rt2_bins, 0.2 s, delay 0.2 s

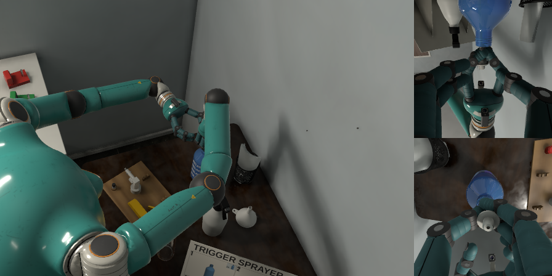R 587 7 873, 0 0 -100, -100 3 0, 0, tips 0 -4 144, 12 3 146, -12 4 145. L 582 63 884, 2 -100 -1, 100 2 3, 34, tips 0 26 146, 12 -25 146, -12 -25 147. Base. Camera -138 -643 2300, 42 39 -82, 78 -62 11

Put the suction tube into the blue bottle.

0 128 128 137 128 128 128 255 128 128 128 128 128 128 128 128 128 128 128 128 128 128 128 187 128 128 128 128 128 128 128 128 128 128 128 128
